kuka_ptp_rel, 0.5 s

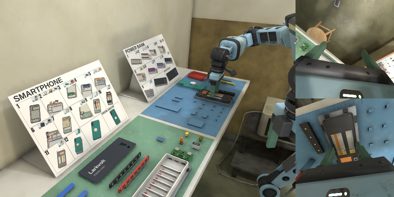R joints 76 69 -74 123 -109 83 -105, 376 -323 860, 0 0 -100, 36 93 0, 65. L joints 124 93 -90 138 -80 100 -119, 290 389 1041, 0 0 -100, -25 97 0, 110. Torso joints 454. Base. Camera 530 855 1418, 16 -87 -46, -98 -17 0

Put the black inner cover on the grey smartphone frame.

R: GRIP(52.9)
